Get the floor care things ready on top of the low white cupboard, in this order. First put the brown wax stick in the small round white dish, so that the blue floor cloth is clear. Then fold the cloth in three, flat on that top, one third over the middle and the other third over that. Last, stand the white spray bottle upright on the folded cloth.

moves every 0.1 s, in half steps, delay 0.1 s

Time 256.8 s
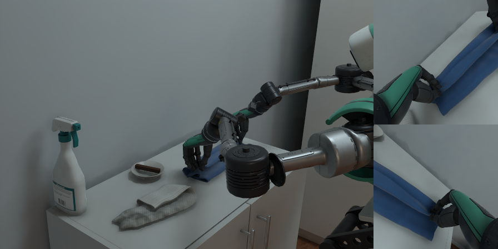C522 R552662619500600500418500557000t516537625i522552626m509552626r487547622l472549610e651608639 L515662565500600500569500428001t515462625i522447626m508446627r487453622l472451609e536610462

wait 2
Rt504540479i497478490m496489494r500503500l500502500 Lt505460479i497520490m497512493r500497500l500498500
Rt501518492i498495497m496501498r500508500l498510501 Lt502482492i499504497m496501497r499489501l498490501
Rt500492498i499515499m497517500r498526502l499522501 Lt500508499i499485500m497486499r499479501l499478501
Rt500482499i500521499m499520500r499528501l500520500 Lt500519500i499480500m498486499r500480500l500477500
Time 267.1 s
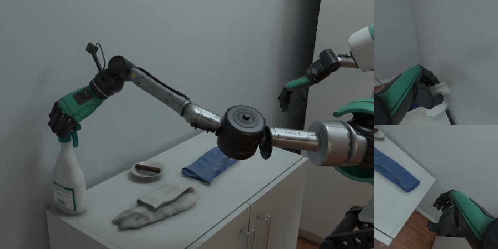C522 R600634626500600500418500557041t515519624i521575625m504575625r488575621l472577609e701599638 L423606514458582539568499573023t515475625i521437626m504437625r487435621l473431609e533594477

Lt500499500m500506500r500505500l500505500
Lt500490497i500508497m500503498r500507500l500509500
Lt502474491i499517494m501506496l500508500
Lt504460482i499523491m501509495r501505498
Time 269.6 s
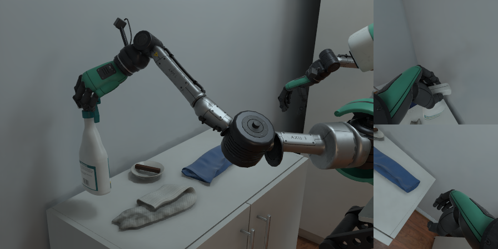C522 R600634626500600500418501557041t515519624i521575625m504575625r488575621l472577609e701599638 L442590518464582545579500562017t516472624i524440626m503439625r487444622l473446609e536593463

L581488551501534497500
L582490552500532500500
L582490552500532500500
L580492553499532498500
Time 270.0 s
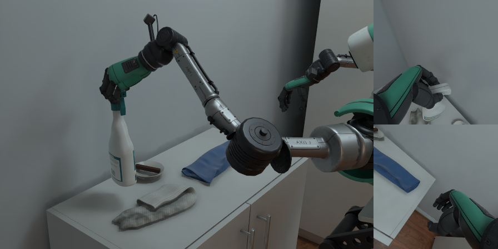C522 R600634626500600500418501557041t515519624i521575625m504575625r488575621l472577609e701599638 L458588529475582552590500543017t516472624i520439626m504439625r487444621l473446609e538594457

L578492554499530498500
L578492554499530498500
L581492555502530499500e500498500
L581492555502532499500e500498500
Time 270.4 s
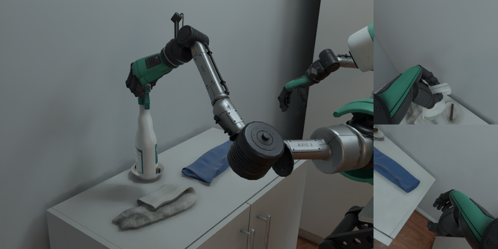C522 R600634627500600500418501557041t515519624i521575625m504575625r488575621l472577609e701599638 L475588541487582556597500523017t516472624i520439626m504439625r487444621l473446609e539595455

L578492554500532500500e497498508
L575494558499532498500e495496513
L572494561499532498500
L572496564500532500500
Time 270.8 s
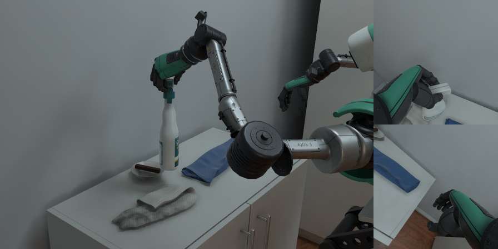C522 R600634627500600500418500557041t515519624i521575625m504575625r488575621l472577609e701599638 L492588553500582557600500500017t516472624i520439626m504439625r487444621l473446609e538594456

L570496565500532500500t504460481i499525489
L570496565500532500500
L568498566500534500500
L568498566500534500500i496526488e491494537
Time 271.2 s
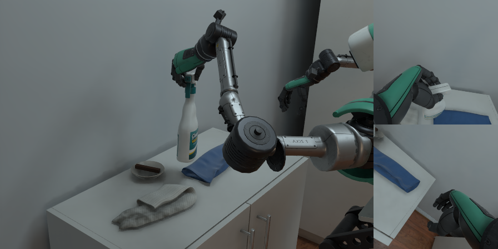C522 R600634627500600500418501557041t515519624i521575625m504575625r488575621l472577609e701599638 L507588567514582555597500477018t516472624i524440626m505439625r487444621l473446609e536595463

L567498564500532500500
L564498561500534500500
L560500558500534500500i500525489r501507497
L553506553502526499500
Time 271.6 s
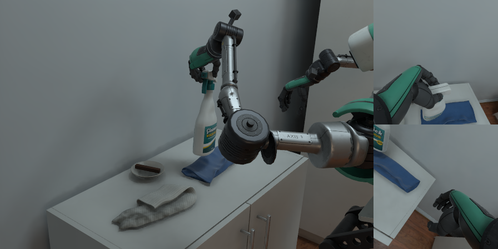C522 R600634627500600500418501557041t515519624i521575625m504575625r488575621l472577609e701599638 L521589581527582550588499453017t515472624i519439626m504439625r487444621l473446609e534594472

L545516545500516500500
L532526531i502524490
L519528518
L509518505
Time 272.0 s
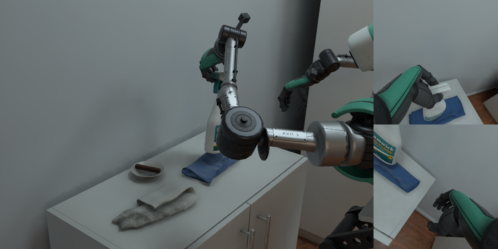C522 R600634627500600500418501557041t515519624i521575625m504575625r488575621l472577609e701599638 L531594591534582546581499441017t516472624i520439626m504439625r487445621l473446609e533596479

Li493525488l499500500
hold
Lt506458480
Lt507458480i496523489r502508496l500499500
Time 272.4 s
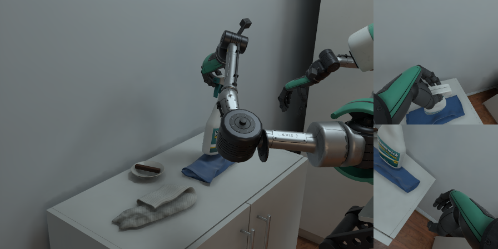C522 R600634627500600500418501557041t515519624i521575625m504575625r488575621l472577609e701599638 L532597592534582546581499442018t514473624i523441626m505439625r487443622l473446609e533597479

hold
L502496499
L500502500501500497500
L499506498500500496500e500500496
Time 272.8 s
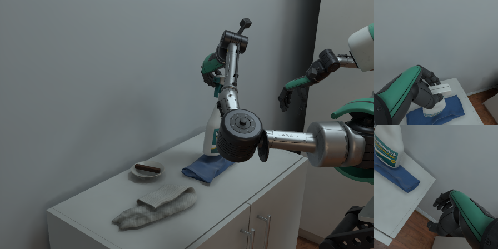C522 R600634627500600500418501557041t515519624i521575625m504575625r488575621l472577609e701599638 L532597592534582546581499442018t515473624i524441626m505439625r488444621l473446609e533597479

L498506496499500494500t507458480i496524488r501506497e500500496
L499504498500500496500e500502496
L498506501500500496500e500504500
L499506498i500523490e500504500
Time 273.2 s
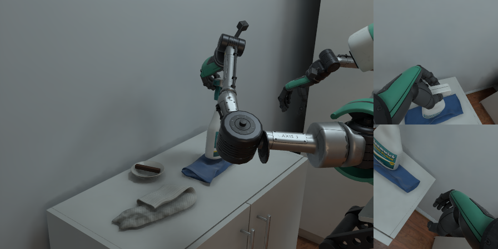C522 R600634627500600500418501557041t515519624i521575625m504575625r488575621l472577609e701599638 L532599593537580546581496442018t515473624i519440626m505440625r487445621l473446609e533598479

L501506497499500498500e500504496
L501506497e500502496
L502506499i492525487r500504498
L501506497
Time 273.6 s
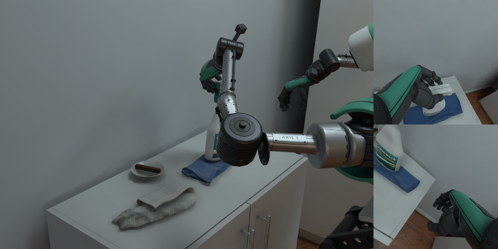C522 R600634627500600500418500557041t515519624i521575625m504575625r488575621l472577609e701599638 L531602593539580546581494442017t516474625i530443625m505440625r488444621l473446609e533599478

L501506497
L501508497t509457480i498521491r501507497
L501512497
L500494500
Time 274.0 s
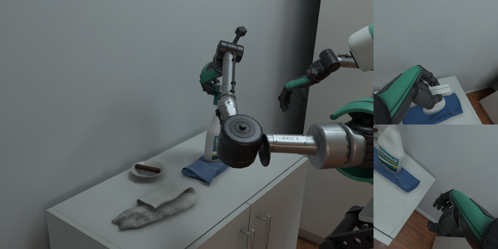C522 R600634626500600500418500557041t515519624i521575625m504575625r488575621l472577609e701599638 L532603593538580547581495442018t514474624i520442625m505440625r487444621l473446609e533600477

L500492500
hold
hold
hold
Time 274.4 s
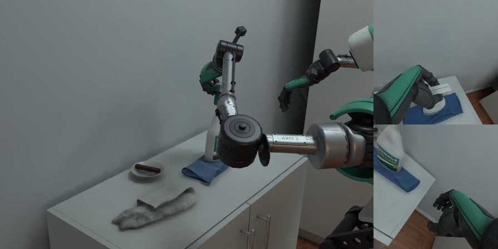C522 R600635627500600500418501557041t515519624i521575625m504575625r488575621l472577609e701599638 L531603593539580546581495442018t515473624i520441625m505440625r487445621l473446609e533600478

hold
L499496498500500500500
hold
hold
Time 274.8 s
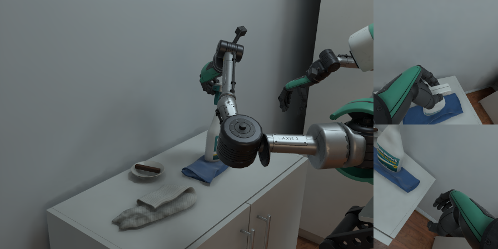C522 R600634627500600500418500557041t515519624i521575625m504575625r488575621l472577609e701599638 L531603593538580547581495442018t515473624i520441625m505440625r487445621l473446609e533600477

L502496499
L502500499t507463484i500518492m500510495r501505498
Lt503483496i500508498m500504499r501502499
L502498499t500501500i500499500m500499500r500499500
Lt500501500l500499500
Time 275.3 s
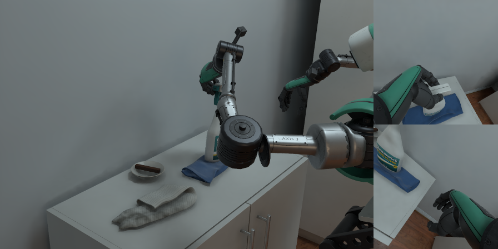C522 R600634627500600500418500557041t515519624i521575625m504575625r488575621l472577609e701599638 L531603593538579547581496441018t515474625i520441625m504440625r487445621l473446609e533600477

L502498499t500501500i500498500m500498500r500498500l500497500
Lt500501500i500498500m500498500r500497500l500497500
Lt500503500i500495500m500496500r500495500l500494500
Lt500506499i500490499m500491499r500484500l500487501
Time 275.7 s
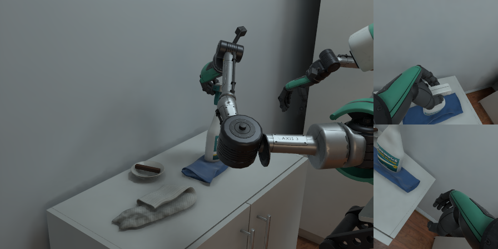C522 R600634626500600500418500557041t515519624i521575625m504575625r488575621l472577609e701599638 L531603593538580547581495442024t515476625i520438626m504437625r487442621l473443609e533600478

Lt500509500i501486500m500486500r499478499l500480501
Lt500512500i501484500m500483500r501485500l499481501
Lt500512500i501485500m500485500r501485500l500482500
Lt500508500m500491500
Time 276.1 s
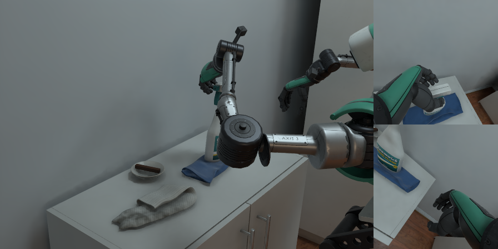C522 R600634626500600500418500557041t515519624i521575625m504575625r488575621l472577609e701599638 L531603593538580547581495442047t515485625i521423626m504423625r487422621l472423610e533600478

Lr500494500
Lt500501500l501498499
hold
hold
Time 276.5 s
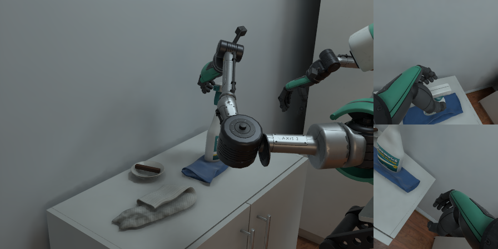C522 R600634626500600500418500557041t515519624i521575625m504575625r488575621l472577609e701599638 L531603593538580547581495442064t515493625i521414625m504414625r488413621l472412610e533600478

hold
hold
L500500500
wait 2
L490480487
L478458473
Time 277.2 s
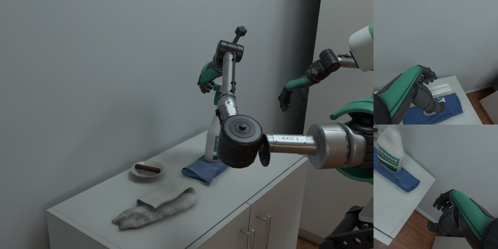C522 R600634626500600500418500557041t515519624i521575625m504575625r488575621l472577609e701599638 L531603592539580546581495441064t515493625i521414625m504414625r488413621l473411609e533600478

L471440456498500501500
L470438441496500502500
L479450422491500509500
L488466408485500516500
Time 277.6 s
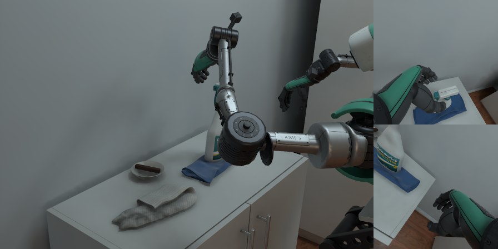C522 R600634627500600500418500557041t515519624i521575625m504575625r488575621l472577609e701599638 L525591582537581545581495442064t515493625i521414625m504414625r488413621l473411609e533597474

L495474403482500517500
L496480405482500517500e516484444
L498484415483502517500e517486450
L497486427484502514500e515490460
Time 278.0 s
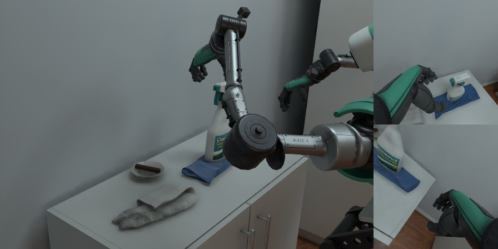C522 R600634626500600500418501557041t515519624i521575625m504575625r488575621l472577609e701599638 L524586561526590535582498443064t515493625i521414625m504414625r488413621l473411609e536593462

L498486444487500510500
L498492457490500507500
L500494476
hold
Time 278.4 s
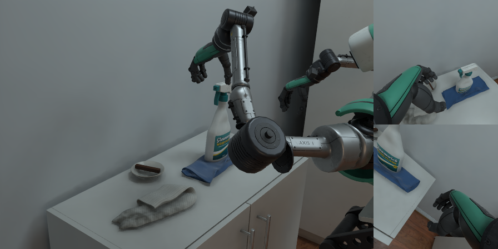C522 R600634626500600500418500557041t515519624i521575625m504575625r488575621l472577609e701600638 L523584550520594528582499442064t515493625i521414625m504414625r488413621l473411609e539592456

hold
hold
hold
L500500500
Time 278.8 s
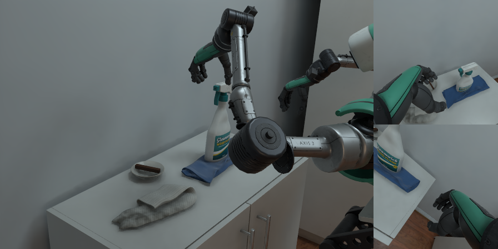C522 R600634626500600500418500557041t515519624i521575625m504575625r488575621l472577609e701599638 L523584550520594527582499442064t515493625i521414625m504414625r488413621l473411609e539592455

hold
hold
hold
hold
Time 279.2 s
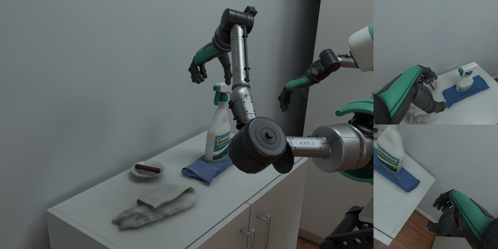C522 R600634626500600500418500557041t515519624i521575625m504575625r488575621l472577609e701599638 L523584550521594527581499442064t515493625i521414625m504414625r488413621l473411609e539592455

done
